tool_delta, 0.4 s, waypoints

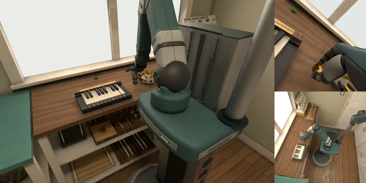R -15 519 936, 0 100 0, -24 0 97, 11, tips 15 29 124, 15 65 125, 6 44 67. Base. Camera 574, 0 54 84, 100 0 0

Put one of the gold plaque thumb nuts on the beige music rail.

R581493461501499481489t501509498i501491498m500500497 B500500500
